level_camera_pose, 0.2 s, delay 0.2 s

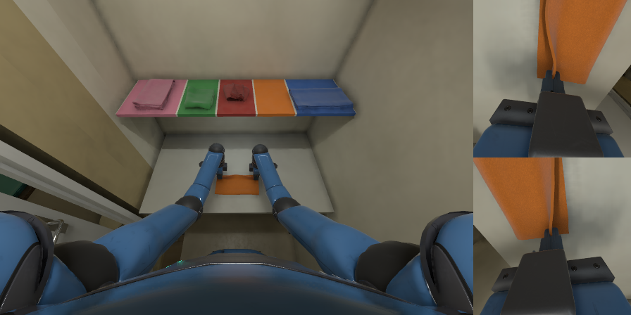R 116 838 453, 0 99 -11, 3 11 99, 3. L -99 832 455, -1 99 -11, -3 -11 -99, 3. Base. Head 0 54. Camera 1694, 0 81 58, 100 0 0
R529709363500599489503511599003 L475708364499599489497489401003 B500500500 E500500

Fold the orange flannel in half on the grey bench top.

R529713364500599488503512599000 L475712365499599488497488401000
